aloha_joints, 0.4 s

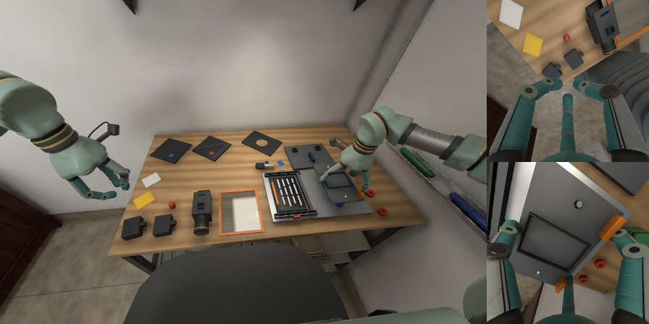R joints 81 65 -88 98 -126 101 -89, 472 -411 855, 0 0 -100, 1 -100 0, 131, tips 0 -85 145, 58 36 148, -57 35 148. L joints 104 65 -92 120 -108 106 -68, 403 284 998, 0 -18 -98, 0 -98 18, 20, tips 0 18 147, 16 -9 147, -15 -9 147. Torso joints 329. Base. Head -6 46. Camera 106 -9 1365, 69 -7 -72, -10 -100 0
[1.817, 1.138, -1.607, 2.094, -1.881, 1.854, -1.189, 0.14, 0.000, 0.018, 0.147, 0.016, -0.009, 0.147, -0.015, -0.009, 0.147, 1.413, 1.136, -1.542, 1.708, -2.204, 1.765, -1.546, 0.92, 0.000, -0.085, 0.145, 0.058, 0.036, 0.148, -0.057, 0.035, 0.148, 0.329, 0.000, 0.000, 0.000, -0.100, 0.799]

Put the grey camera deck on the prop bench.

[1.816, 1.139, -1.607, 2.094, -1.881, 1.853, -1.190, 0.14, 0.000, 0.018, 0.147, 0.015, -0.009, 0.147, -0.016, -0.009, 0.147, 1.435, 1.134, -1.541, 1.708, -2.200, 1.790, -1.558, 0.82, 0.000, -0.067, 0.151, 0.053, 0.021, 0.149, -0.054, 0.020, 0.149, 0.329, 0.000, 0.000, 0.000, -0.100, 0.796]
